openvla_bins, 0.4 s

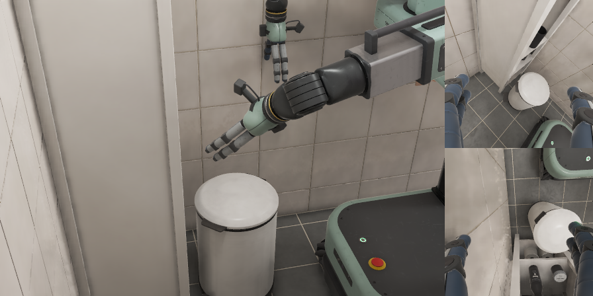R 152 -243 1704, 1 82 57, 21 55 -81, 126, tips 0 -75 146, 12 74 147, -12 74 147. L 29 -41 1179, -46 21 87, 58 -66 47, 126, tips 0 75 145, 12 -74 147, -12 -74 147. Camera 1448, -1 -82 -57

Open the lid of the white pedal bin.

129 152 144 128 128 128 255 128 128 128 128 128 128 128 128 128 128 152 144 128 128 128 255 128 128 128 128 128 128 128 128 128
